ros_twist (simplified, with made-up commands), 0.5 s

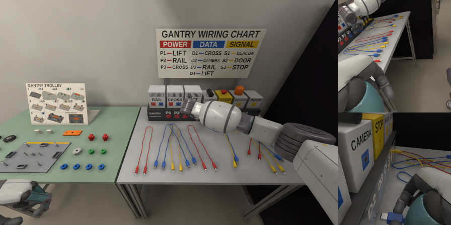R 848 -246 43, 45 -8 -89, -16 -99 1, 4, tips 25 40 133, 27 72 136, 9 56 78. L 295 413 143, -22 -13 -97, -51 86 0, 11, tips 24 -36 133, 26 -81 135, 8 -54 93. Base. Head 0 37. Camera 203 0 606, 80 0 -60, 0 -100 0

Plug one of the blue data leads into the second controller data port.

right_twist: {linear: {x: 0.032, y: 0.004, z: 0.003}, angular: {x: -0.01, y: 0.00, z: 0.01}}
right_gripper: {position: 0.000}
right_thumb: {thumb_x: 0.000, thumb_y: 0.000, thumb_z: 0.000}
right_index: {index_x: 0.000, index_y: 0.000, index_z: 0.000}
right_middle: {middle_x: 0.000, middle_y: 0.000, middle_z: 0.000}
left_twist: {linear: {x: 0.000, y: 0.000, z: 0.000}, angular: {x: 0.00, y: 0.00, z: 0.00}}
left_gripper: {position: 0.011}
left_thumb: {thumb_x: 0.000, thumb_y: 0.000, thumb_z: 0.000}
left_index: {index_x: 0.000, index_y: 0.000, index_z: 0.000}
left_middle: {middle_x: 0.000, middle_y: 0.000, middle_z: 0.000}
cmd_vel: {linear: {x: 0.000, y: 0.000}, angular: {z: 0.000}}
head: {pan: 0.00, tilt: 0.00}
